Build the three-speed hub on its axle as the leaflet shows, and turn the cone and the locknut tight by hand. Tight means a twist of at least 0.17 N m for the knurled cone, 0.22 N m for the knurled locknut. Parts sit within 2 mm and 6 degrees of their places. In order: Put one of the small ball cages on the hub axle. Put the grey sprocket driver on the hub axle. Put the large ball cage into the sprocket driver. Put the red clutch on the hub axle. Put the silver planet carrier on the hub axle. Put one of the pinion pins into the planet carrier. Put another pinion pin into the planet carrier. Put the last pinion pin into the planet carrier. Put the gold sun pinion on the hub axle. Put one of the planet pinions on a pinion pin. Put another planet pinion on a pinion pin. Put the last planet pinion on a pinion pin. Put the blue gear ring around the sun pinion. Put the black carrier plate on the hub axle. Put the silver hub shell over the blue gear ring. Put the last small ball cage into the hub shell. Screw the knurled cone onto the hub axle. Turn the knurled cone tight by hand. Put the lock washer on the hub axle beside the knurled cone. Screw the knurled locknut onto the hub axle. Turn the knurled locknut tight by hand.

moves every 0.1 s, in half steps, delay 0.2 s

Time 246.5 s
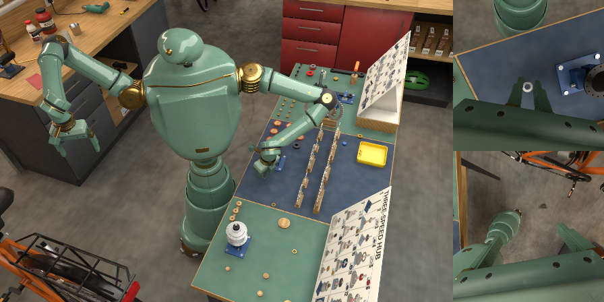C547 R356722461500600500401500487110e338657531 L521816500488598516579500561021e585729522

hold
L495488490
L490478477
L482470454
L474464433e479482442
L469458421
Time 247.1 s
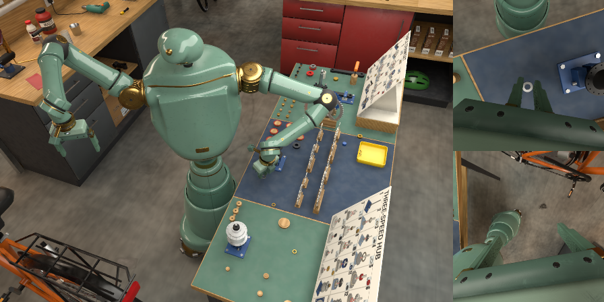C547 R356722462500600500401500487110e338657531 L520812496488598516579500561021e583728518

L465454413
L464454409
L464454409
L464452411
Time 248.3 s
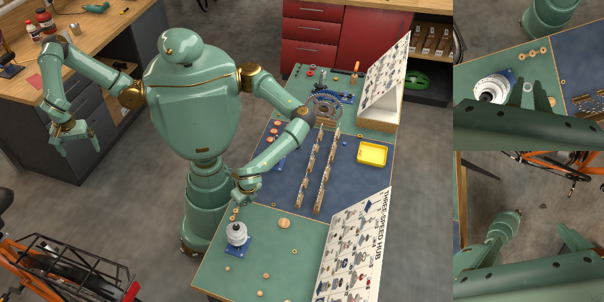C547 R356722461500600500401500487110e338657531 L496782437488598517579499561021e550714478

L477498440
L487514461
L494524479
L499518492
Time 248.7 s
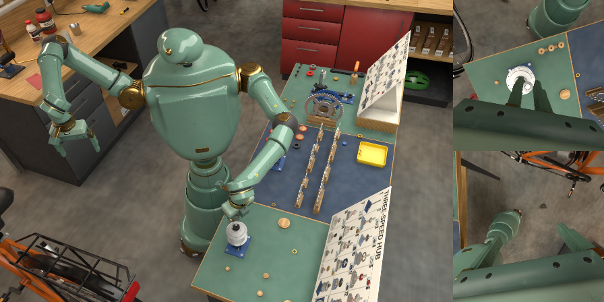C547 R356722461500600500401500487110e338657531 L489779422487598517579500561021e535715472

hold
L502500502
hold
hold
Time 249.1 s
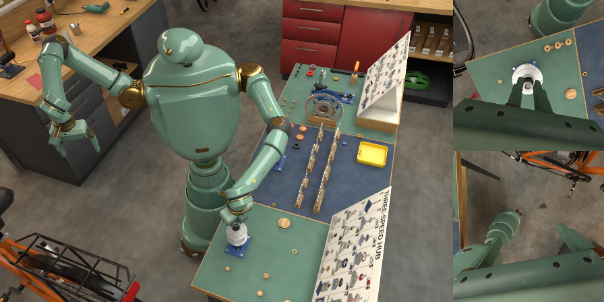C547 R356722461500600500401500487110e338657531 L489782420488598516579500561021e534717472

L500504502
L502506502
L502510502
L500514502
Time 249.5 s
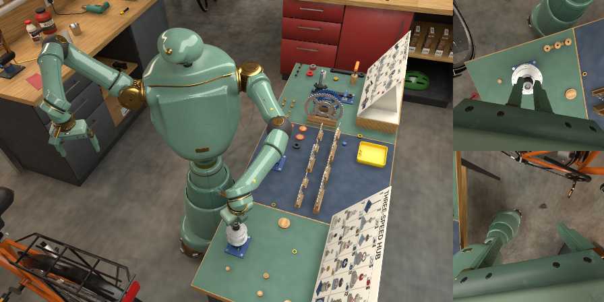C547 R356722461500600500401500487110e338657531 L489783420488598516579500561021e534717472

L500510502
hold
hold
L500508500
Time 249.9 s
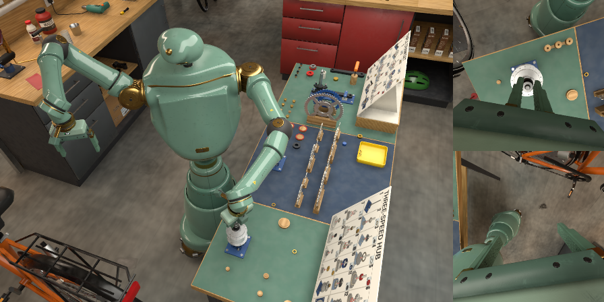C547 R356722461500600500401500487110e338657531 L489785420488598516579500561021e534719472

L500514500
L500510502
hold
hold
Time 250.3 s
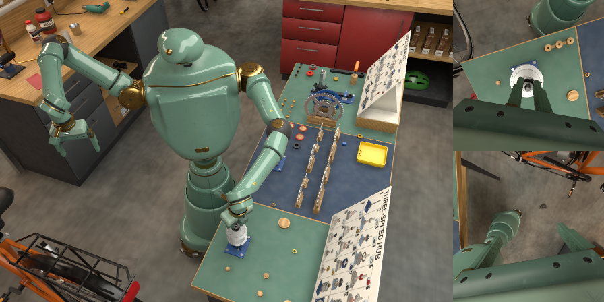C547 R356722461500600500401500487110e338657531 L489787420488598516579500561021e534720472

L500500502500500500514
L500500502500500500512
hold
L502500500
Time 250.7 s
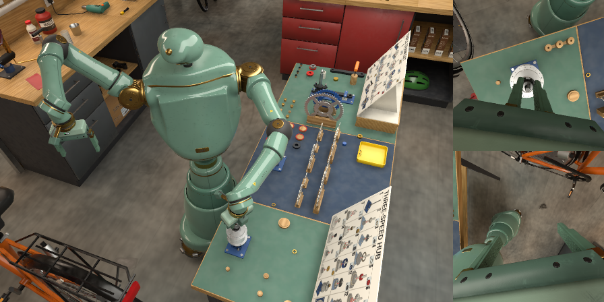C547 R356722461500600500401500487110e338657531 L489787420488598516579500561034e534720472

L502486502
L504462504
L515454515500502500510
L531466531500504500500
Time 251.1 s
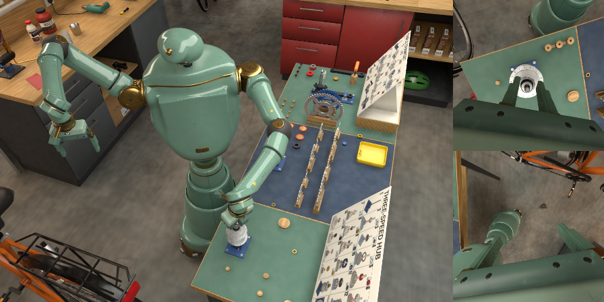C547 R356722461500600500401500487110e338657531 L490785421488598516579500561033e535718472

L552482545498504500500
L569492558498506498500
L578498569500508498500
L580498573500508498500
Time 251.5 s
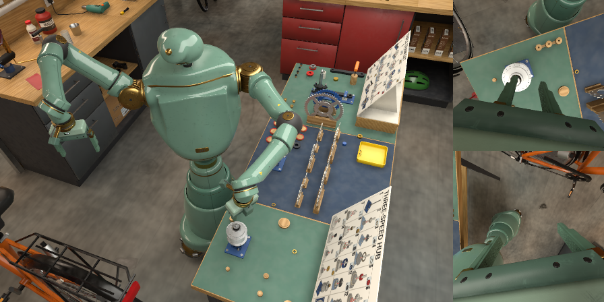C547 R356722461500600500401500487110e338657531 L498779428489598515581501559043e550713478

L582498575498508498500
L584500576498508498500
L584500576500508498500
L582500575500508498500
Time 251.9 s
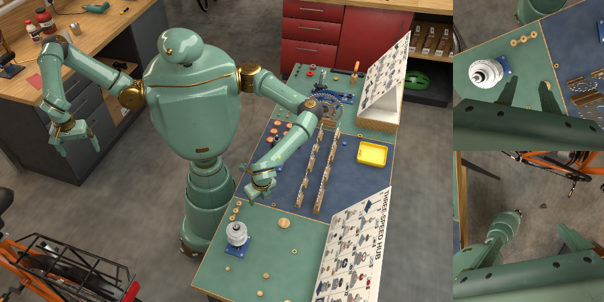C547 R356722461500600500401500487110e338657531 L516778444491599513584501554043e569712493

L582500573500508498500
L582500575500508498500
L582500575498508498500
L584500576498508498500
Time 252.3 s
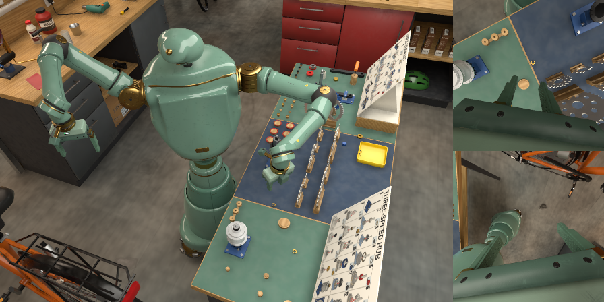C547 R356722461500600500401500487110e338657531 L534778460493599512588500548043e583713513

L584498576500508498500
L584496574500508498500
L584498574498508498500
L584500576498508498500
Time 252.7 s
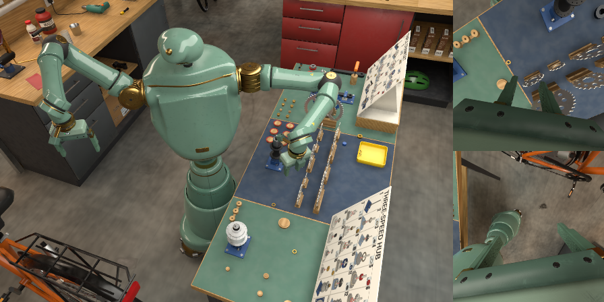C547 R356722461500600500401500487110e338657531 L553778476494599510590501543043e590714537

L584500576498508498500
L582500573498508498500
L582498573498508498500e484510593
L584498574500508498500e478512586
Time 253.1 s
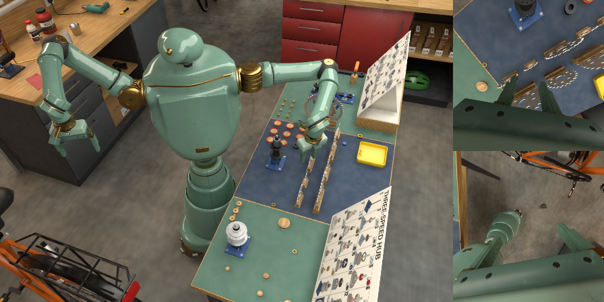C547 R356722462500600500401500487110e338657531 L571778492496600508593501537043e589715561

L584500574498508498500e475512578
L584500576498508498500e472514572
L584500577498508498500e470514564
L580498573498508498500e473516552
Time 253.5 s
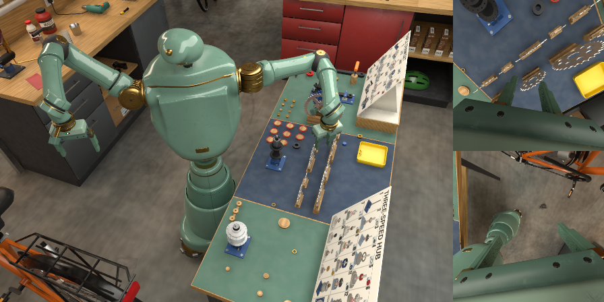C547 R356722461500600499401500487110e338657531 L590778508497600506595501531043e583718579

L580498573498508498500e472520542
L582502573498508498500e477518534
L582506573498508498500e482522523
L580506571498506498500e487522515
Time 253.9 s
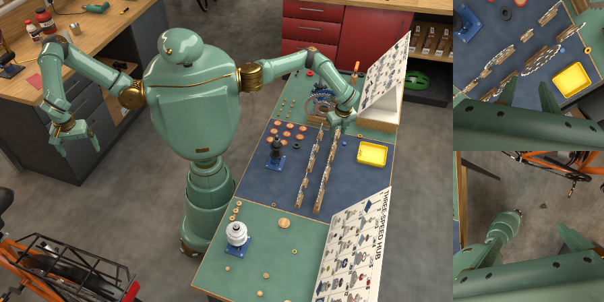C547 R356722461500600500401500487110e338657531 L608777525498600504597501525043e578722589

L580506571498506498500e491522507
L584506572498508498500
L584506572498508498500
L580506571496508496500e507518485
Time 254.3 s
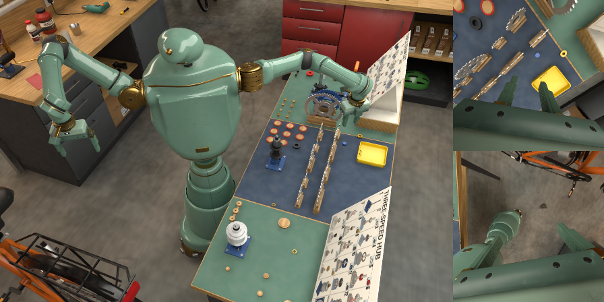C547 R356722461500600500401500487110e338657531 L626779541498600502598501520043e576727591

L571508562498506496500
L558514551500506498500
L541528534500504498500
L523550518
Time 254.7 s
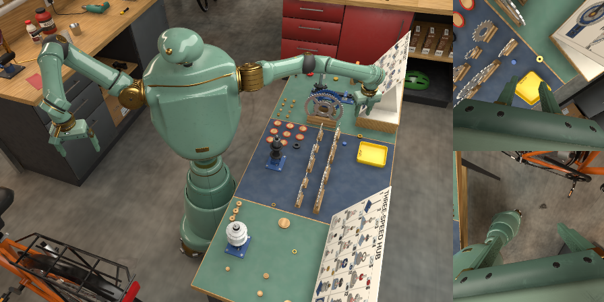C547 R356722462500600499401500487110e338657531 L642781555499600500599501514043e578729586

L511572507e499530486
L506590503e495540484
L502600498e498542478
L500602498
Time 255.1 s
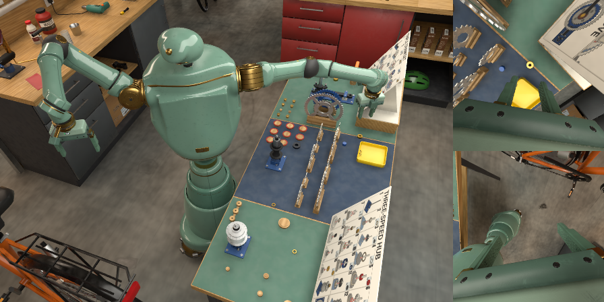C547 R356722462500600500401500487110e338657531 L647795559499600500599501513043e579735582

L502586498
L502562498
L500534498
L500512500
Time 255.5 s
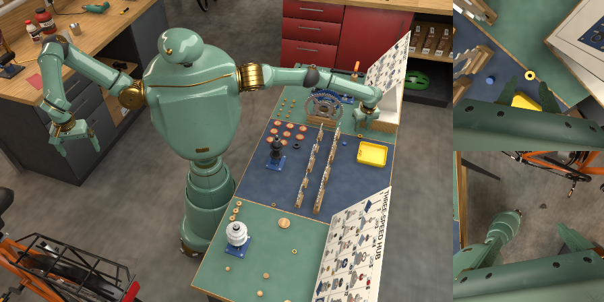C547 R356722461500600500401500487110e338657531 L647815559499600500599501513043e579743575

hold
hold
hold
hold
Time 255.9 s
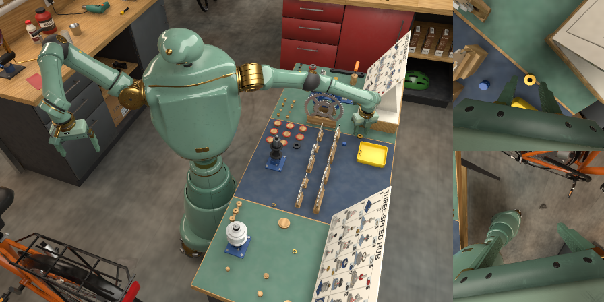C547 R356722461500600500401500487110e338657531 L647818559500600500599500513043e579743575

L502500498
hold
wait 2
L500510502
L502518504
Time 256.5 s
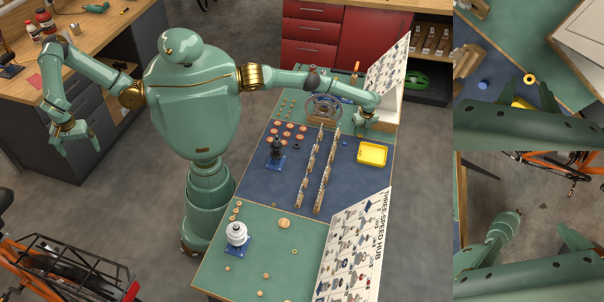C547 R356722461500600500401500487110e338657531 L647818559500600500599500513043e579743574

L504520502
L502518502
hold
L500502500
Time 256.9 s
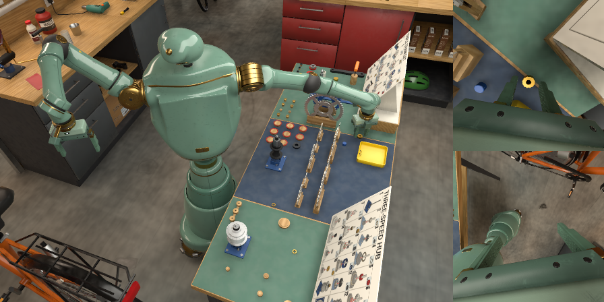C547 R356722461500600500401500487110e338657531 L647822559499600500599501513043e580745571

hold
hold
L500500500500500500476
hold
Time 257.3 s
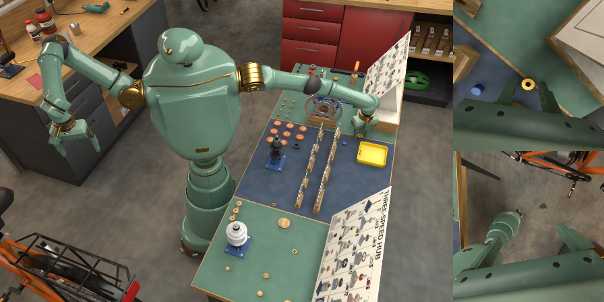C547 R356722461500600500401500487110e338657531 L647823559500600500599500513043e580745571

hold
hold
L498496500
L498480500500500500492
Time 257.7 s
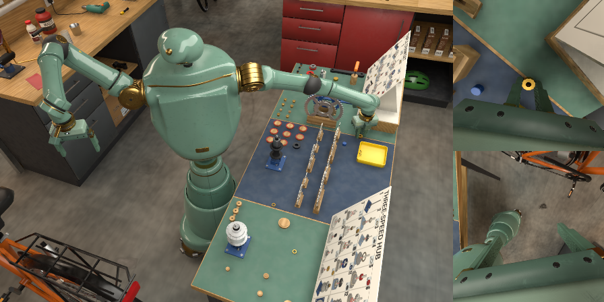C547 R356722461500600500401500487110e338657531 L647823559500600500599500513024e580745571

L500466502
L500466502
L498472500
L500484500
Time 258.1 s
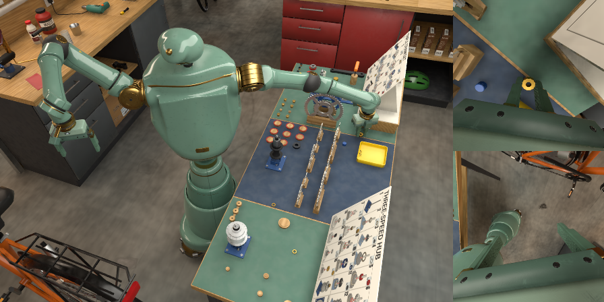C547 R356722462500600500401500487110e338657531 L647818559500600500599500513024e579743575

hold
hold
hold
L498472500
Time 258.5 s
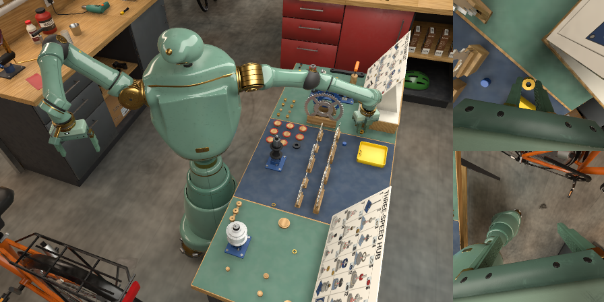C547 R356722461500600500401500487110e338657531 L647815559500600500599500513024e579742575

L498442500
L498418502
L500402502
L500402500e500468518
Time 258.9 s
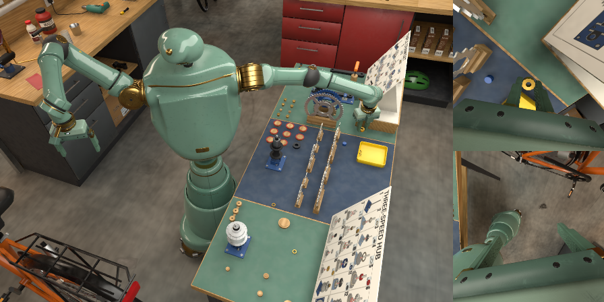C547 R356722461500600500401500487110e338657531 L647807559500600500599500513024e579737581

L498412498
L491428489
L480444476500496500500
L465466461500492500500
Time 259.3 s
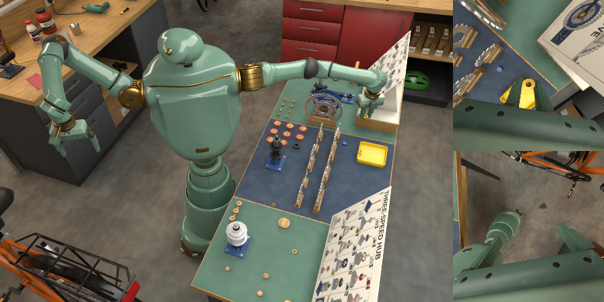C547 R356722461500600500401500487110e338657531 L647786559500600500599500513024e579730585

L453486446500490502500
L440492433498488502500e493498513
L432494424498486502500e495494510
L429494420500484502500e500486504
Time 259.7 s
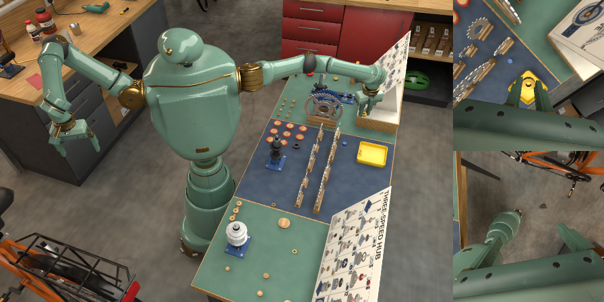C547 R356722462500600500401500487110e338657531 L638780549501600500598499520024e577728589

L429496418500484502500e506484495
L429496418498486502500e511486487
L429496418498486502500e516482479
L429498420500484502500e518480475
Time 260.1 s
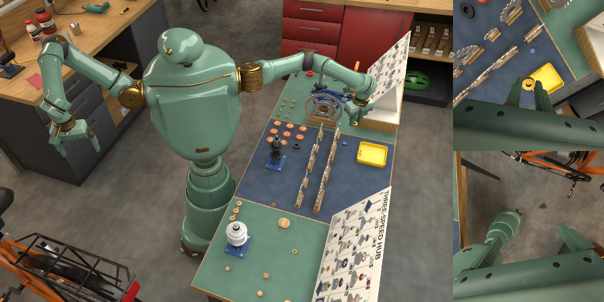C547 R356722461500600500401500487110e338657531 L623779532501600500595499531024e578725588

L427498421500484502500e521482468
L425498421498484502500e521486464
L423498421498486502500e524486452
L423500421500486502500e527484444
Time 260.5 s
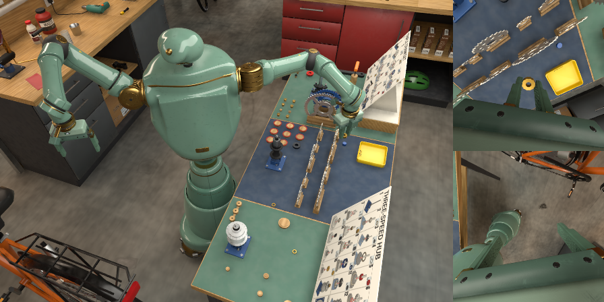C547 R356722461500600500401500487110e338657531 L607778514501600500591499542024e582721581

L424500423500484502500e526484436
L424500423500484502500e522490432
L422500425498484500500
L420500425498486500500
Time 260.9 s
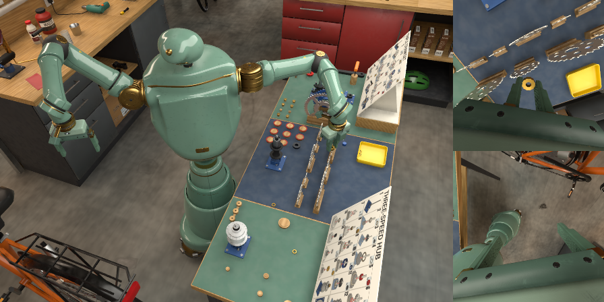C547 R356722461500600500401500487110e338657531 L590779497500600500585500552024e588718567

L420500427500486502500
L418500427500484502500
L418498429498484500500
L418498431498486500500
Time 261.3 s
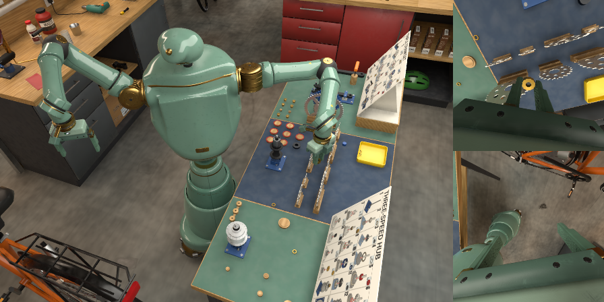C547 R356722461500600500401500487110e338657531 L572779481500600501578499562024e590715547

L418498431498486502500
L420498431498486502500e477484398
L420498431500484500500
L420498431498484500500
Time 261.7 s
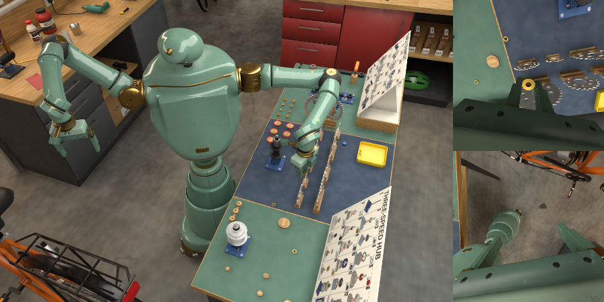C547 R356722461500600500401500487110e338657531 L554779465500600500571500571024e587712525

L419500433498486500500
L419500437498486502500
L417498439498486502500
L415498436498486500500
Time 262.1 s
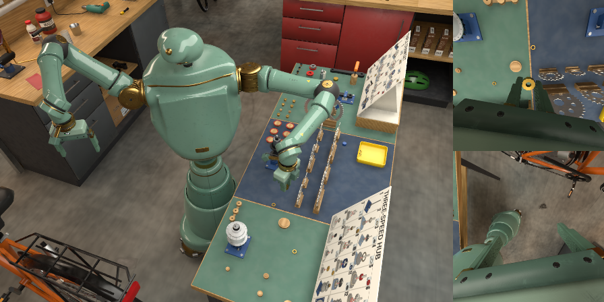C547 R356722461500600500401500487110e338657531 L536779450501600500562499579024e577710504

L413500434498484500500
L413500434498484500500
L413498436498486502500
L415498438498486502500
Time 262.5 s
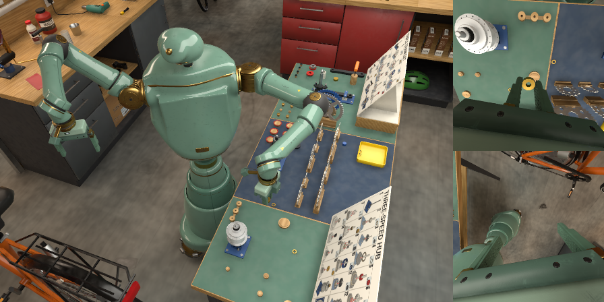C547 R356722461500600500401500487110e338657531 L516779436501600500552499586024e561709486

L419498443498486500500
L432498450498488500500
L447500461498490500500
L466510475
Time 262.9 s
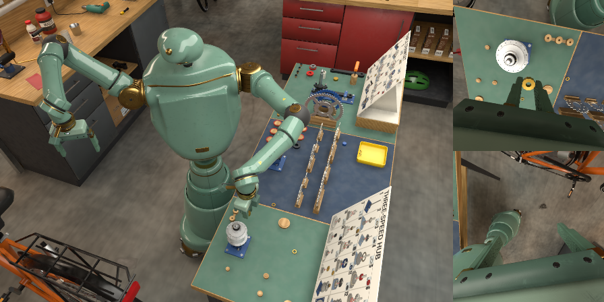C547 R356722461500600500401500487110e338657531 L497779424501600501542499591024e543710475

L483520486498498500500
L495514494
hold
hold
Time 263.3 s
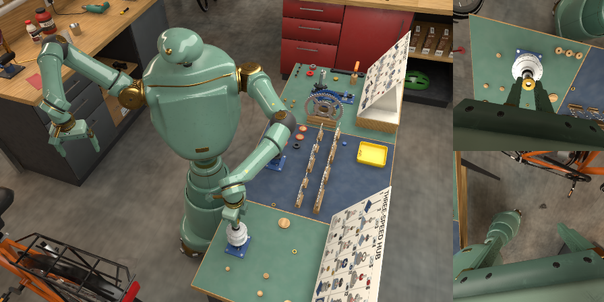C547 R356722461500600500401500487110e338657531 L491782419501600500539499592024e536712472

hold
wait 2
L502500502
hold
L500498502
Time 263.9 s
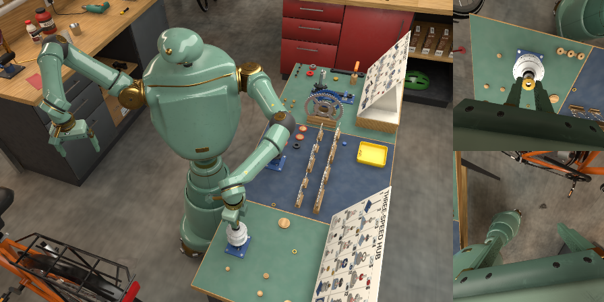C547 R356722461500600500401500487110e338657531 L491782419501600500539500592024e536712472

hold
hold
L498502500
L498506500
L498512500
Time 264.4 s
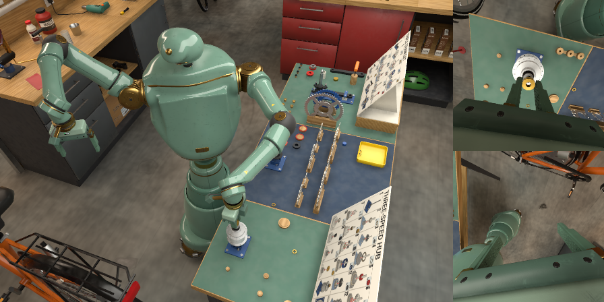C547 R356722461500600500401500487110e338657531 L491782419501600500539500592024e536712472

L500514500
hold
L500506502500500502500
hold
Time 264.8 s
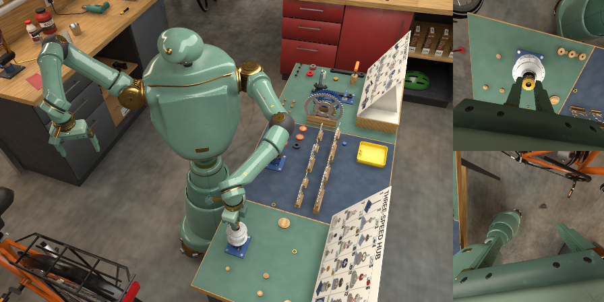C547 R356722462500600500401500487110e338657531 L491784419501600500539500592024e536714472

hold
L500502500500500500490
L498506500500506500500
L498504500500544500500
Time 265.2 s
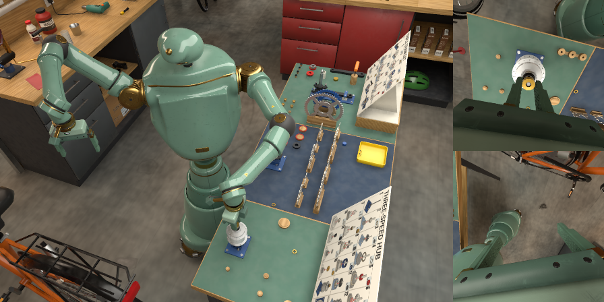C547 R356722461500600500401500487110e338657531 L491785419500600500539500592024e536714472

L498502500500586500500
L498502500500604500500
L498502500500608500500
L498502500500608500500
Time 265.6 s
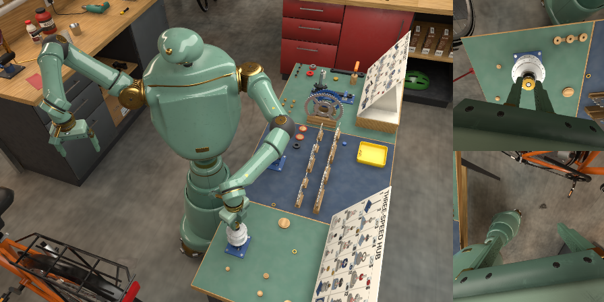C547 R356722461500600500401500487110e338657531 L491786418500600500581500559024e537718473

L498502502500608500500
L498502502500608500500
L498502502500608500500
L498502502500608500500
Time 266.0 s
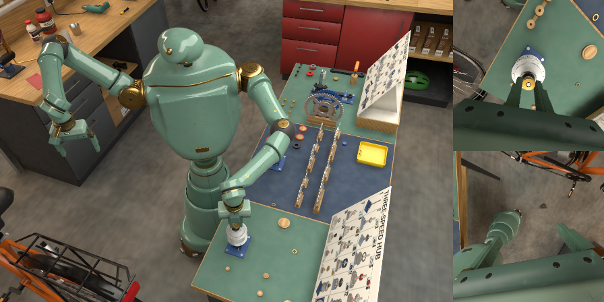C547 R356722461500600500401500487110e338657531 L491786418500600500598500481024e537722473

L498500502500608500500
L498500502500608500500
L498500502500608500500e498512500
L498502502500608500500
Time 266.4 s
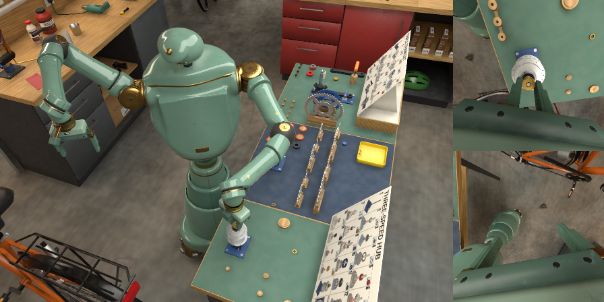C547 R356722461500600500401500487110e338657531 L490786418500600500553500415024e537727474

L498502502500608500500
L500502502500608500500
L500502502500608500500
L498500502500608500500
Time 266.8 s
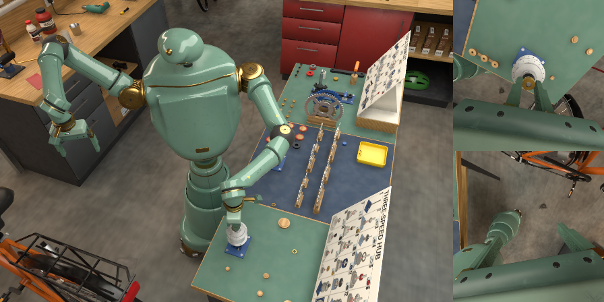C547 R356722461500600500401500487110e338657531 L490786418500600500473500404024e537730474

L498500500500606500500
L498500500500606500500
L498500500500608500500
L498500502500608500500
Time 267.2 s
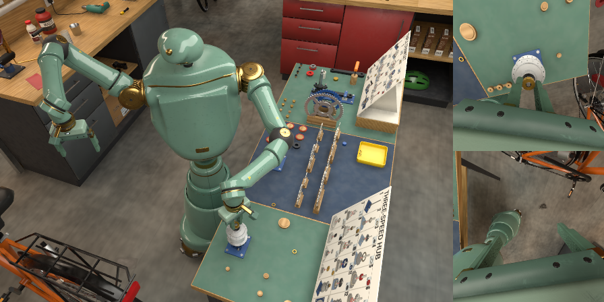C547 R356722461500600500401500487110e338657531 L490786419500600500411500454024e536734475

L498500502500608500500
L498500502500608500500
L498500500500608500500
L498500500500606500500
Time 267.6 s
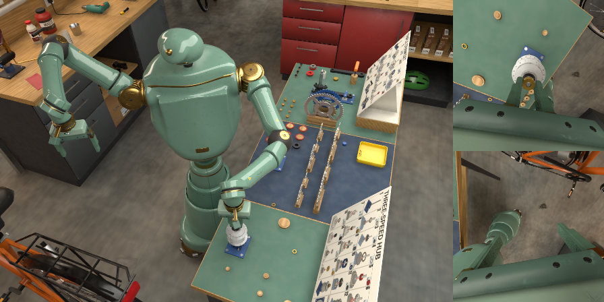C547 R356722461500600500401500487110e338657531 L490786419500600500406500534024e535737475

L498500500500600500500
L498500502500562500500
hold
L498500502500504502500
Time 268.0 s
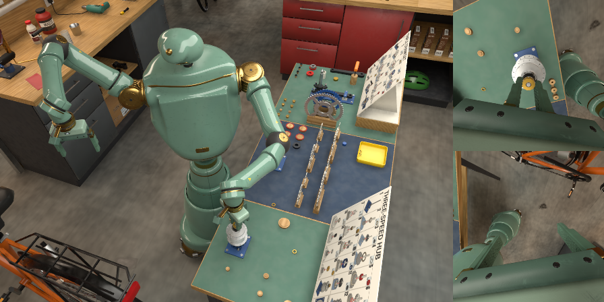C547 R356722461500600500401500487110e338657531 L491786419501600500448500585024e533740476

hold
L498500502500500500500
hold
L498500502500492500515
L498500502500456500510
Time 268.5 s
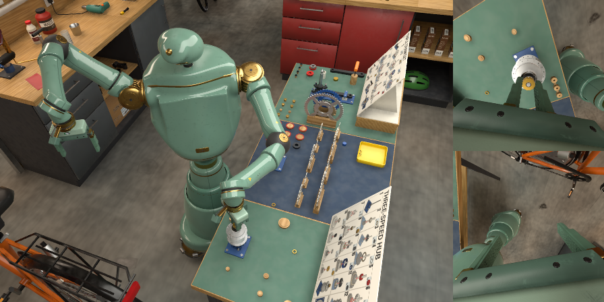C547 R356722461500600500401500487110e338657531 L491786419500600500449500586024e534740476

L500500500500416500500
L502498500500400500500
L500498500500398500500
L500500500500396500500
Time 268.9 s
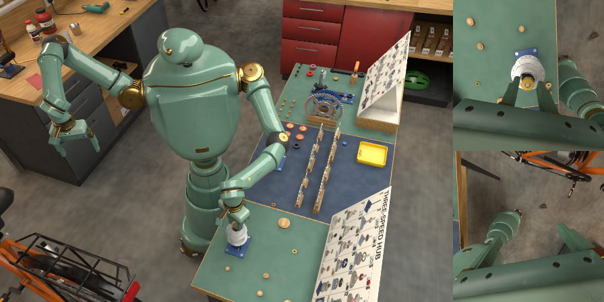C547 R356722461500600500401500487110e338657531 L490786419500600501418500557034e534738476

L500500500500396500500
L500498502500396500500
L502498502500398500500
L502498500500398500500
